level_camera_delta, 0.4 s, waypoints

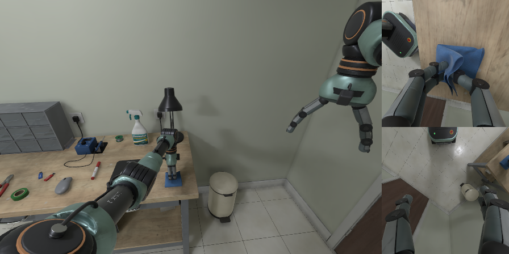R 334 221 345, 0 100 0, -78 0 62, 126, tips 0 -75 146, 12 74 147, -12 74 147. L -96 656 615, 3 98 -21, -10 21 97, 0, tips 0 11 144, 12 -2 146, -12 -2 145. Camera 1501, 0 50 87, 100 0 0

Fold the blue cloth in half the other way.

R500500500 L497514521511507501500t500495498i500504498m500503499
